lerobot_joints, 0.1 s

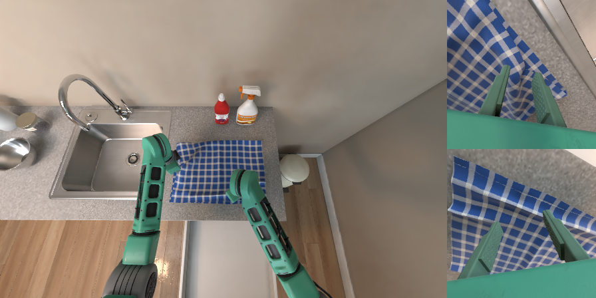R joints -27 -18 23 93 137 123 128, 340 -66 226, 0 -1 -100, -60 80 -1, 68. L joints -2 -2 20 80 138 122 82, 456 222 228, -1 0 -100, 84 54 -1, 36. Torso joints 606. Base. Head 0 69. Camera 256 0 973, 36 0 -93, 0 -100 0
{"right_j1.pos": -26.7, "right_j2.pos": -18.1, "right_j3.pos": 23.4, "right_j4.pos": 93.4, "right_j5.pos": 137.3, "right_j6.pos": 122.5, "right_j7.pos": 127.7, "right_grip.pos": 65, "left_j1.pos": -1.8, "left_j2.pos": -2.1, "left_j3.pos": 20.2, "left_j4.pos": 79.8, "left_j5.pos": 137.9, "left_j6.pos": 121.9, "left_j7.pos": 82.3, "left_grip.pos": 35, "t1.pos": 606.4, "forward.pos": 0.0, "left.pos": 0.0, "turn_left.pos": 0.0, "pan.pos": -0.1, "tilt.pos": 68.8}

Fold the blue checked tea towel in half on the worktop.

{"right_j1.pos": -30.9, "right_j2.pos": -13.9, "right_j3.pos": 21.5, "right_j4.pos": 91.0, "right_j5.pos": 137.8, "right_j6.pos": 122.1, "right_j7.pos": 145.3, "right_grip.pos": 65, "left_j1.pos": -1.6, "left_j2.pos": 6.8, "left_j3.pos": 18.5, "left_j4.pos": 70.5, "left_j5.pos": 140.2, "left_j6.pos": 118.2, "left_j7.pos": 70.7, "left_grip.pos": 35, "t1.pos": 606.4, "forward.pos": 0.1, "left.pos": 0.0, "turn_left.pos": 0.0, "pan.pos": -0.1, "tilt.pos": 68.8}
